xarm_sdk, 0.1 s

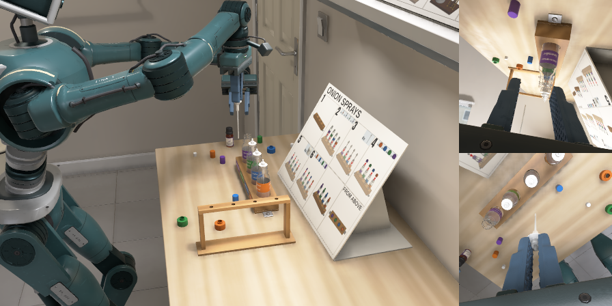R 519 -75 1124, -1 0 -100, -50 -87 1, 9. L 563 148 998, -18 -79 -58, 97 -22 0, 34. Base. Camera 301 -1313 1575, 14 89 -44, 98 -17 -4
right.set_servo_cartesian([519.2, -74.9, 1124.4, 179.7, 0.5, -30.1])
right.set_gripper_position(67)
left.set_servo_cartesian([563.3, 147.5, 998.1, 180.0, 54.3, 77.1])
left.set_gripper_position(265)
base.move(0.0, 0.0, 0.0)

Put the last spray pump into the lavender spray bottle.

right.set_servo_cartesian([541.5, -25.0, 1124.1, 180.0, 0.2, -30.0])
right.set_gripper_position(0)
left.set_servo_cartesian([563.1, 147.6, 998.2, 180.0, 54.3, 77.1])
base.move(0.0, 0.2, 0.0)
